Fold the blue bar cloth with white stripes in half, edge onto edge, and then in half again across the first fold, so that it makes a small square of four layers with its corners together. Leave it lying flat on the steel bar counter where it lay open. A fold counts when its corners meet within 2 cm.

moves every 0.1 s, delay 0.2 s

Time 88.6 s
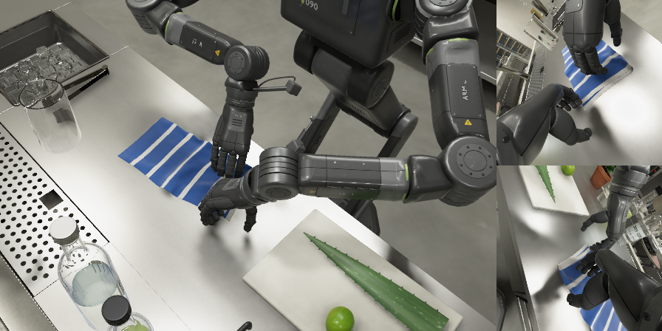C551 R494710421489599509485507401052t515513625i521580626m504580625r487580622l473583609e446663497 L492712384500599487584493447053t515487624i521420625m504419625r488419622l473417609e588660373

hold
hold
R499499502 L499499502
hold
L499499502
hold
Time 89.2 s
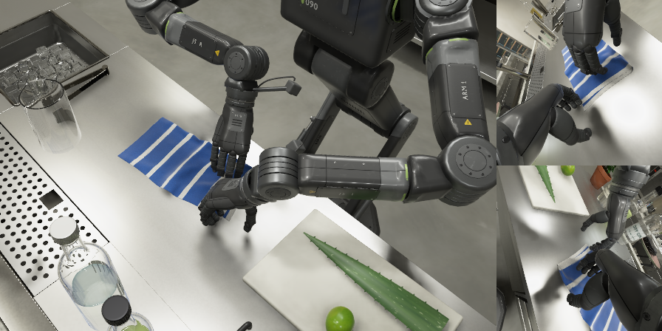C551 R494710420489599509485507401052t515513625i521580626m504580625r487580622l473583609e446663497 L492712384500599487585493447053t515487624i521420625m504419625r488419622l473417609e588660373

hold
R501501501 L501496502
R502503501 L503495502
R503503501 L507495502
R504501501 L511497501499499500500
R505500501 L511499501
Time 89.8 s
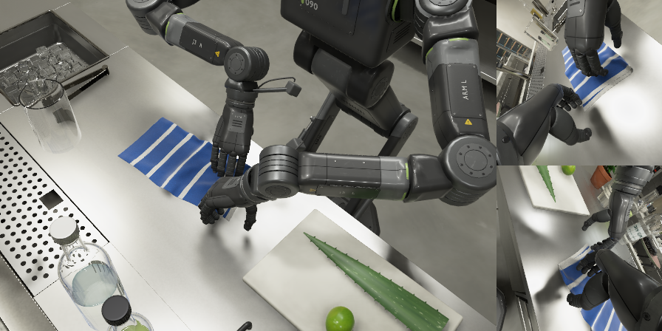C551 R494711420489599509485507401052t515513625i521580626m504580625r487580622l473583609e446663497 L492711384500599486584493447052t515487624i521420625m504419625r488419622l473417609e589659373

R505500501 L508501501
L504502501
L501502502
hold
R500499501
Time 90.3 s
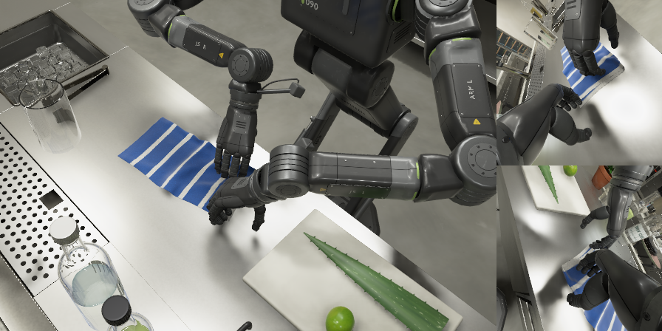C551 R496712420489599509485507401052t515513625i521580626m504580625r487580622l473583609e447664496 L496711384500599486585493448052t515487624i521420625m504419625r488419622l473417609e592659373

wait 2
L500500501
L500503501
L500505501
L500505501
L501506500
